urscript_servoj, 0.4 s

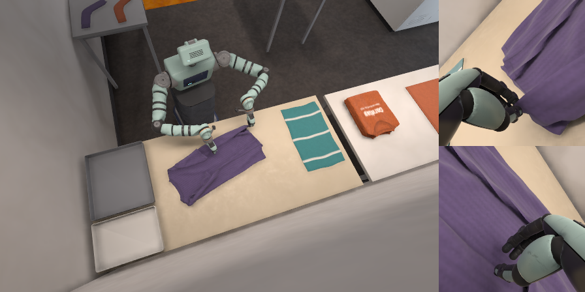R joints 88 50 -64 94 85 -91 86, 623 -108 51, -10 -1 -99, 99 10 -10, 17, tips 12 25 104, 18 54 106, 3 54 105. L joints 74 65 -49 113 85 -102 99, 576 209 70, -4 0 -100, -99 -10 4, 0, tips 14 -42 101, 18 -50 106, 4 -38 101. Torso joints 140. Base. Camera 1051 -319 1430, -29 18 -94, 46 89 3
servoj([1.5397, 0.8725, -1.1127, 1.6474, 1.4858, -1.5806, 1.5001]) # right
rq_move(201) # right
set_thumb([0.012, 0.025, 0.104]) # right
set_index([0.018, 0.054, 0.106]) # right
set_middle([0.003, 0.054, 0.105]) # right
servoj([1.2970, 1.1416, -0.8624, 1.9766, 1.4885, -1.7811, 1.7244]) # left
rq_move(255) # left
set_thumb([0.014, -0.042, 0.101]) # left
set_index([0.018, -0.050, 0.106]) # left
set_middle([0.004, -0.038, 0.101]) # left
set_torso([0.140])
set_base([0.000, 0.000, 0.0000])

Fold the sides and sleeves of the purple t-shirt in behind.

servoj([1.5486, 0.8573, -1.1171, 1.6450, 1.4863, -1.5901, 1.5168]) # right
rq_move(116) # right
set_thumb([0.012, 0.010, 0.104]) # right
set_index([0.018, 0.069, 0.106]) # right
set_middle([0.003, 0.069, 0.105]) # right
servoj([1.2972, 1.1529, -0.8464, 1.9842, 1.4589, -1.7660, 1.7162]) # left
set_thumb([0.017, -0.064, 0.086]) # left
set_index([0.016, -0.026, 0.093]) # left
set_middle([0.004, -0.037, 0.100]) # left
